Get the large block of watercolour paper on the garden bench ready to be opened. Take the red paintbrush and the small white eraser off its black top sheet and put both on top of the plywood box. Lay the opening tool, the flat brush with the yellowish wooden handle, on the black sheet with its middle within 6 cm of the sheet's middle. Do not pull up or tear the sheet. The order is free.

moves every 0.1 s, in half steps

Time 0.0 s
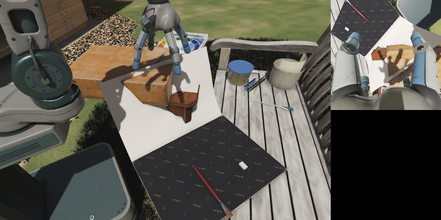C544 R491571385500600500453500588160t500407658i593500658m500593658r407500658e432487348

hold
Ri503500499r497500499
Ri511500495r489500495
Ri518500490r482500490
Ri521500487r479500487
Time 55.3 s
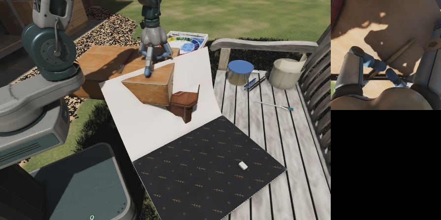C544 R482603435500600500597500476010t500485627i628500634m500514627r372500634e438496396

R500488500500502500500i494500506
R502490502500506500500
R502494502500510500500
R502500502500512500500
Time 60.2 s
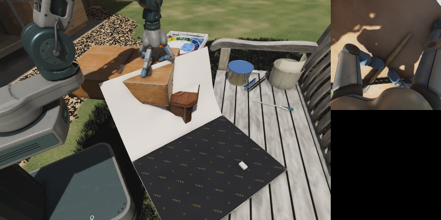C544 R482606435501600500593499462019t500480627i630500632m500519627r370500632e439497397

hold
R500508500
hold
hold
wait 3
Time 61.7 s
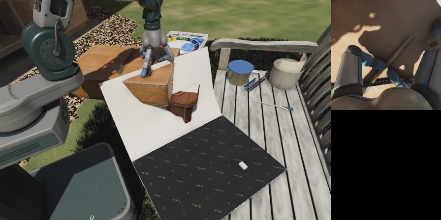C544 R482606435501600500593499462011t500485627i630500632m500515628r370500632e439497398

Rm500495500
Rm500495500
Rm500495500
Rm500495500
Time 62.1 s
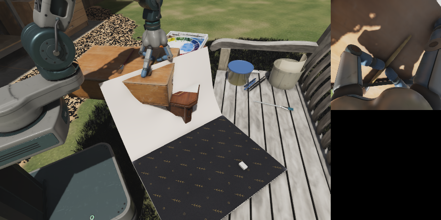C544 R482606435501600500593499462007t500483628i630500632m500510628r370500632e439497398

Rm500495500
Rm500495500
R500512498m500499499
Rt500502498i493500507m500499497r507500507
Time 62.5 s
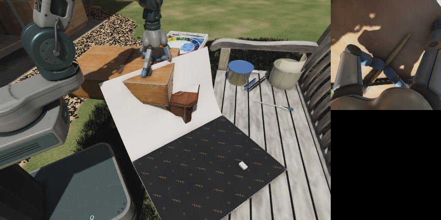C544 R482606435501600500593499462004t500483628i630500632m500505628r370500632e439497398

R500510498t500503498i492500508m500498497
hold
Rr506500506
Ri493500507m500497497
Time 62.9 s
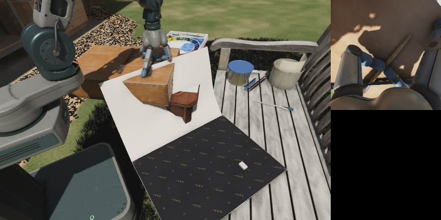C544 R482606435501600500593499462002t500484626i630500632m500506627r370500632e439497398

hold
Rr507500507
Rr508500508
hold
R500512498
hold
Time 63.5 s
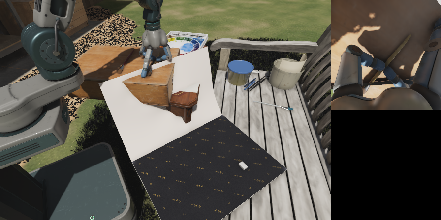C544 R482606435501600500593499462002t500484626i630500632m500506627r370500632e439497398

hold
hold
R500508498
R498504498
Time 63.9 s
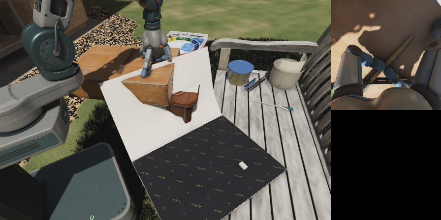C544 R482606435501600500593499462002t500484626i630500632m500505627r370500632e439497397

R498500500t500502499
R498496500
R500490500i493500507
R500486500i494500506r506500506
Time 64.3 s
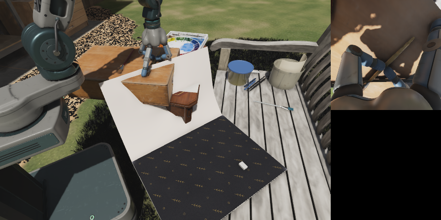C544 R482604435500600500593500463002t500485626i625500637m500506627r375500637e438497397

R500484500i494500506r506500506
R500482500i493500506r507500506
R502480500i493500506m500496497r507500506
R502480500i493500505r507500505
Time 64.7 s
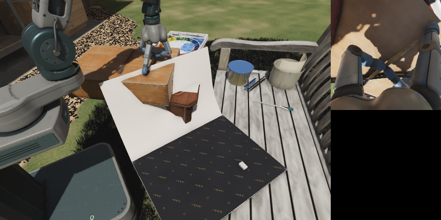C544 R482600435500600500593500463001t500485626i617500644m500505627r383500644e437496396

R500482498i493500505r507500505
R500484498i493500505r507500505
R500488498i493500505r507500505
Ri493500505r507500505
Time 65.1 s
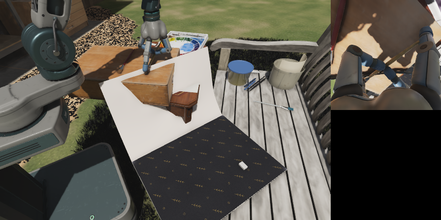C544 R482597435500600500593500463001t500485627i609500650m500505628r391500650e436495394

R500500500i493500504m500496496r507500504
hold
hold
Ri497500502r504500502
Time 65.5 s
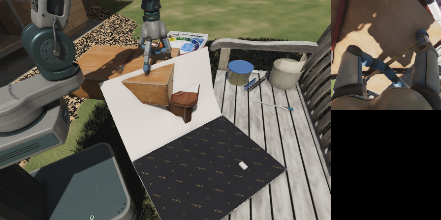C544 R482597435500600500593500463001t500485627i603500653m500505628r396500653e436495395

R502490498i496500502r505500502
R502470496500498500500
R508452488i499500500r505500502
R515446479i498500500
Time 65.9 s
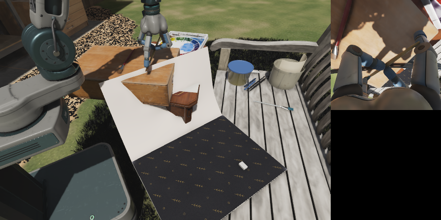C544 R483590433501600500593499463001t500485627i600500655m500505628r401500655e434493392

R523450467500498500500
R532458455
R540468445
R546480438500498502500
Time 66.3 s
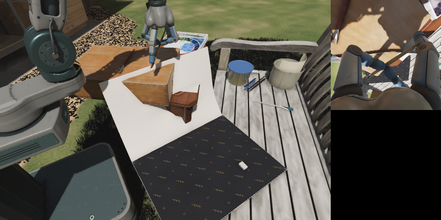C544 R490582424501600500594500465001t500485627i598500655m500505628r402500655e434491386

R549488432
R551492426500498500500
R549496420498498500500
R549498418498496500500
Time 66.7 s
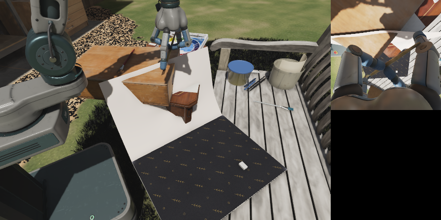C544 R501581408500600500594500467001t500485627i598500655m500505627r402500655e439491379

R549502416
R549504414500498500500
R551506410500498500500
R551506410
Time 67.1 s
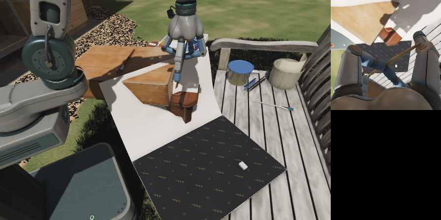C544 R511582390500600500595500469001t500485627i598500655m500504626r402500655e445493371

R552506408500498498500
R549508410500496498500
R547512410
R545516410498498500500
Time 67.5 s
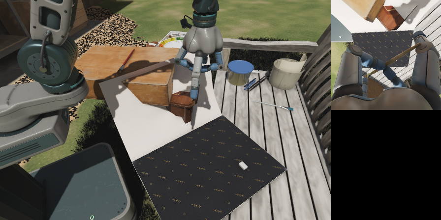C544 R522584371500600500596500471000t500485627i598500655m500504626r402500655e453495362

R541522411498498500500
R537530415500496500500
R531544427
R522562443500498498500
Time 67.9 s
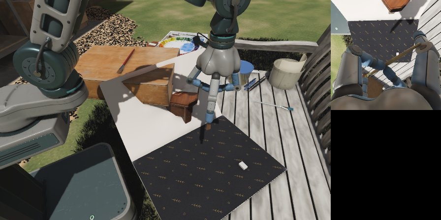C544 R529592354499600500596501473000t500485627i598500655m500504626r402500655e461499354

R513576462
R509582476500498498500t500503498i499500501m500498498
R507580486500498498500
R502578492500496500500
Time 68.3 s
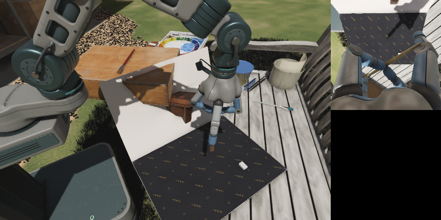C544 R531608349500600500597500474000t500485627i598500656m500504626r402500655e468505351

R500574498
R502570498
R502562498498498498500
R502556498
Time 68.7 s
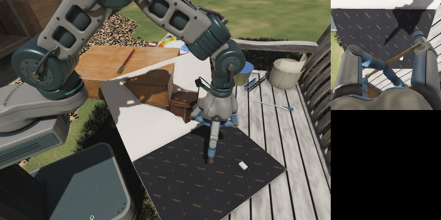C544 R531623349500600499597500476000t500485627i597500656m500504626r402500655e474512350

R500542502
hold
hold
hold
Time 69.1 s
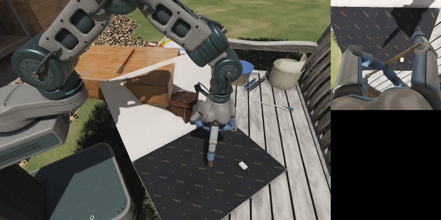C544 R531626349500600499597500476000t500485627i597500656m500504626r402500655e476515350

R500500500m500498499
hold
R500506500e500506496
R500518500e500518496
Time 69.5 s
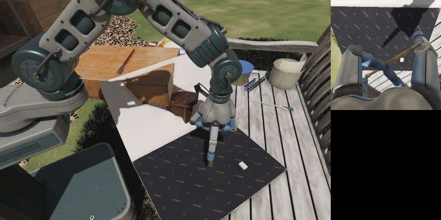C544 R531627349500600499597500476000t500485627i597500656m500504627r402500655e476515350

R500532500e500532498
R500544500502500500500e502542500
R500552500e504548500
R500550498e502546498
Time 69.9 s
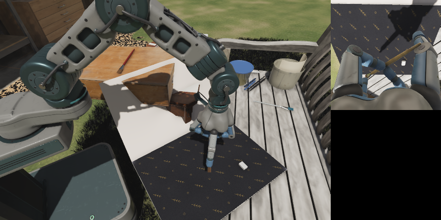C544 R531637349500600500597500476000t500485627i597500656m500504627r402500655e477523350

R500546500e502544500
R500540500e500540500
R500536500e498538500
R500538500e498540500
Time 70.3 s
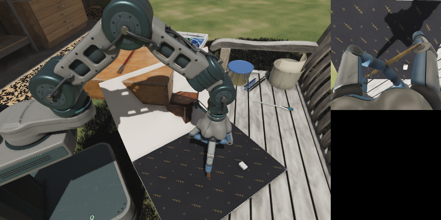C544 R531646349500600500597500476000t500485627i597500656m500504627r402500655e477532350

R500542500e500542500
R500542500e500542500
R500540500e500542500
R498542500e500542500
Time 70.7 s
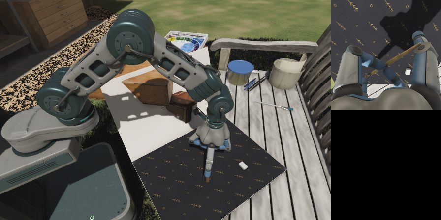C544 R531654349500600500597500476000t500485627i597500656m500504627r402500655e477541350

R500542500t500503497m500498500e500542500
R500540500e500542500
R500540500e500542500
R500536500e498538500
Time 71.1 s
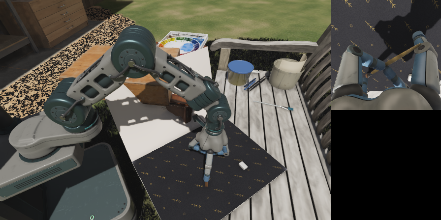C544 R531663349500600500597500476000t500485627i597500656m500505628r402500655e477549350

R500524500e496530500
hold
hold
hold
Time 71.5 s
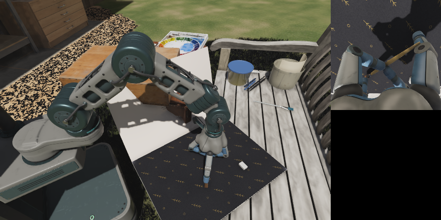C544 R531665349500600500597500476001t500485627i597500656m500505628r402500655e476553350

hold
R500502500
hold
R500504500
R500506500
R500510500
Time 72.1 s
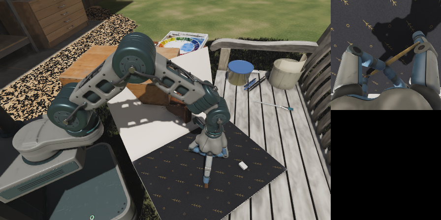C544 R531666349500600500597500476001t500485627i597500656m500505628r402500655e477553350

R500512500
R500510500
Rt500502499m500496495
Rm500498496
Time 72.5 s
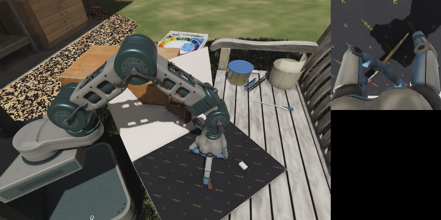C544 R531667349500600500597500476000t500487625i597500656m500503627r402500655e477555350

Rt500501501m500498497
hold
Rt500501500
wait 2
Ri504500498r496500498
Ri505500498r495500498
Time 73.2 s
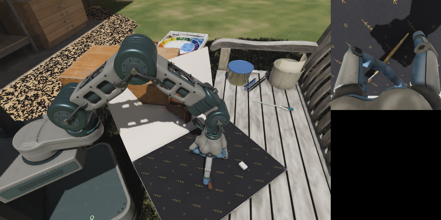C544 R531667349500600500597500476000t500488625i599500655m500503627r401500655e477554350

Ri505500498r495500498
Ri505500498r495500498
Ri505500497r495500497
Ri505500497r495500497
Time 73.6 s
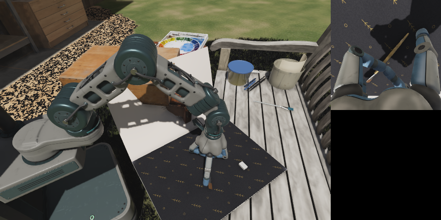C544 R531667349500600500597500476000t500488625i605500652m500503627r394500652e477554350

Rr496500497
Ri504500497r496500497
Ri504500497r496500497
Ri504500497r496500497
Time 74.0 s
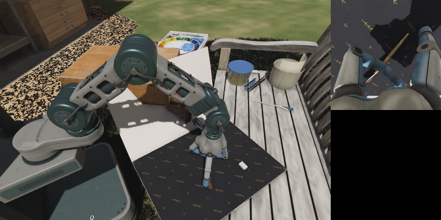C544 R531667349500600500597500476000t500488625i610500649m500503627r389500648e477554350

Ri504500497r496500497
Ri504500497r496500497
Ri504500497r496500497
R500502500i504500497r496500497
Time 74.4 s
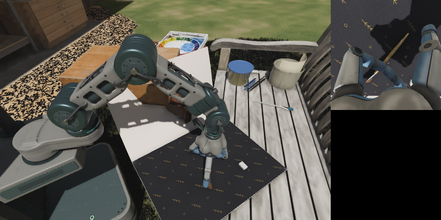C544 R531667349500600500597500476000t500488625i614500646m500503627r385500645e477554350

R500504500i504500497r496500497
R500506500i504500497r496500497
R500508500i504500497r496500497
R500508500i504500497r496500497
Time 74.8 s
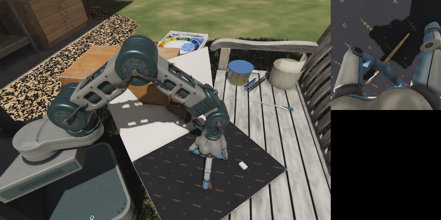C544 R531669349500600500597500476000t500488625i619500642m500503627r380500641e478555350

R500508500i504500497r496500497
R500506500r496500497
R500506500r497500497
R500506500i501500499r499500499
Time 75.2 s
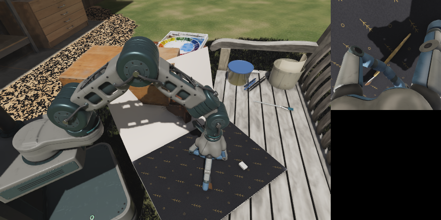C544 R531670349500600500597500476000t500488625i623500640m500503627r376500638e478556350

R500506500i501500499r499500499
R500506500r499500499
R500506500i501500499r499500499
Ri501500499r499500499
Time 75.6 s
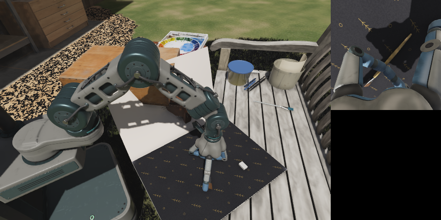C544 R531672349500600500597500476000t500488625i624500639m500503627r375500637e479557350

R500504500i501500499r499500499
Ri501500499r499500499
R500504500i501500499r499500499
R500504500i501500499r499500499
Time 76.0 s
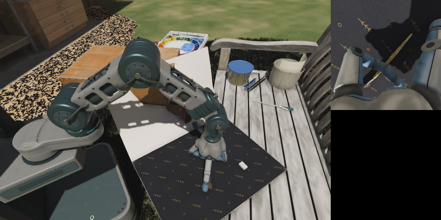C544 R531672349500600500597500476000t500488625i625500637m500503627r374500636e479557350

Ri501500499
R502502500i501500499
R502504500i501500499
R500504500i501500499
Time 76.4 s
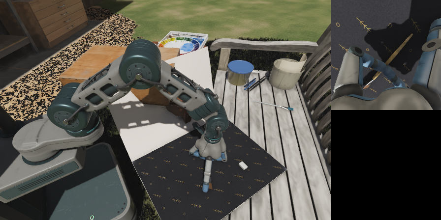C544 R532673349500600500597500476000t500488625i626500636m500503627r374500636e479558350

R498504498i501500499
Ri501500499
R500502500i501500499
Ri501500499
R500502502i501500499
Ri501500499
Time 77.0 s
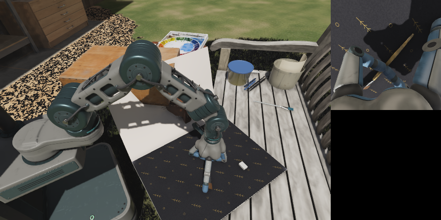C544 R531674349500600500597500476000t500488625i627500635m500503627r374500636e480558350

R500504500i501500499
hold
R500502500i501500499
R500502500
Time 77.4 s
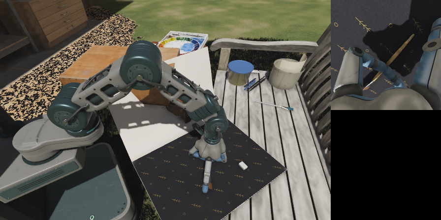C544 R531674349500600500597500476000t500488625i628500634m500503627r374500636e480559350

hold
R500502500i501500499
R500502500
hold
